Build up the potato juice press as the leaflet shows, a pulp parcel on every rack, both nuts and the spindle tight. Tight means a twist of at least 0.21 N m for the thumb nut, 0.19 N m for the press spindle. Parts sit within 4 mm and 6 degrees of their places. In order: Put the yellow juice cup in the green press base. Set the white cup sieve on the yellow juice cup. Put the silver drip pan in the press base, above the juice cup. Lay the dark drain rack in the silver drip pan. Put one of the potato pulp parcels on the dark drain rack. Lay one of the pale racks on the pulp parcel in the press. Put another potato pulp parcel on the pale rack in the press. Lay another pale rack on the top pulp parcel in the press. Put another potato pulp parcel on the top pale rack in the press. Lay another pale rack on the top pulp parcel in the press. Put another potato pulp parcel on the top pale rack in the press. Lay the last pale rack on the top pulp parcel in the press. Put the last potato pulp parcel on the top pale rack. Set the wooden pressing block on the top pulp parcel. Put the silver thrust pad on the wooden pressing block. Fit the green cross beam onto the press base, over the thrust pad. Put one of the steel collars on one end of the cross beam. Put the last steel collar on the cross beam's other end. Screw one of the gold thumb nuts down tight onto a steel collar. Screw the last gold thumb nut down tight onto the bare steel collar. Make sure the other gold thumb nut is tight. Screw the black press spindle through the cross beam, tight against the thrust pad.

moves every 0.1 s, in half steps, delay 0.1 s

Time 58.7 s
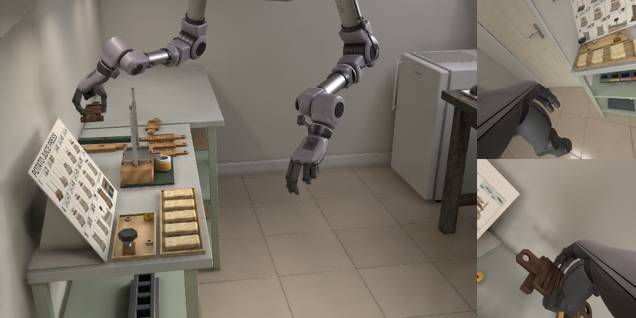C522 R377627690498599515401500486052t515514624i524581626m505581625r488543556l472540551e458586747 L542656590500600500562500579059t515491625i524416625m505416625r489460566l473463560e596582675

R487400500
R487410500500502500500
R490430500
R494458499
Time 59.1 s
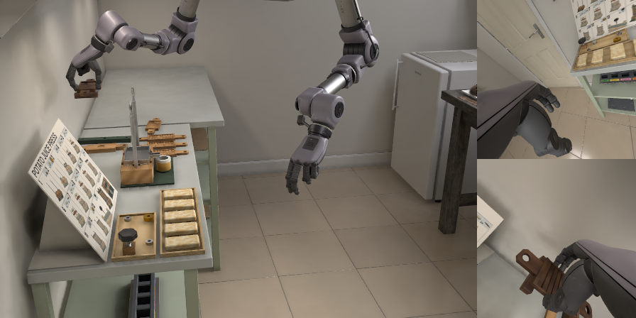C522 R375607690498599515401500487052t515514624i524581626m505581625r488543556l472540551e447582751 L542656590500600500562500579059t515491625i524416625m505416625r489460566l473463560e596582675

R497482500
hold
hold
hold
B498503500
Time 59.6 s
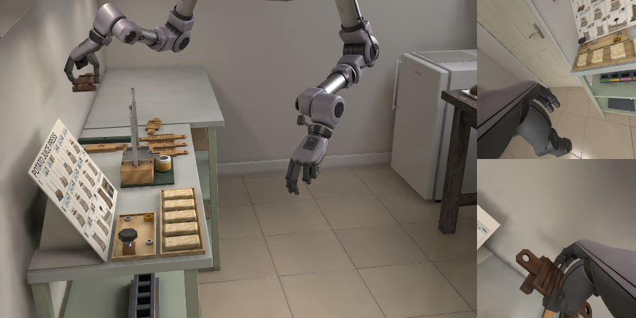C522 R374604690498599515401500487052t515514624i524581626m505581625r488543556l472540551e443580751 L542656590500600500562500579059t515491625i524416625m505416625r489460566l473463560e596582675

B493513500
R503500500 B485527500
B479539500
B475547500
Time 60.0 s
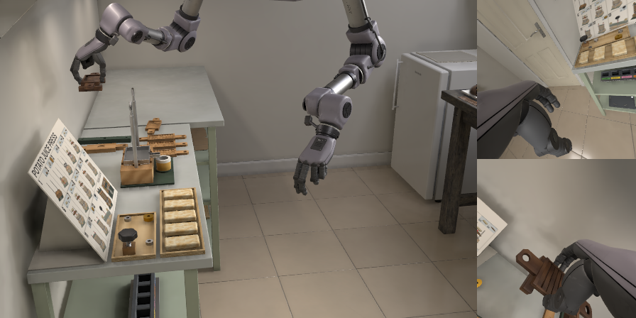C522 R382604689498599515401500487052t515514624i524581626m505581625r488543556l472540551e449580750 L550656589500600500562500579059t515491625i524416625m505416625r489460566l473463560e602582674

R502500499501500502500 B473550500
B473549501
B478540501
B485529500
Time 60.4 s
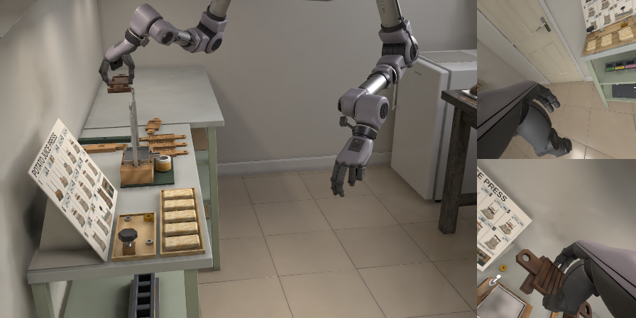C522 R406604685498599516401500487052t515514624i524581626m505581625r488543556l472540551e472581746 L574656585500600500562500579059t515491625i524416625m505416625r489460566l473463560e624582671

B492515500
hold
hold
hold
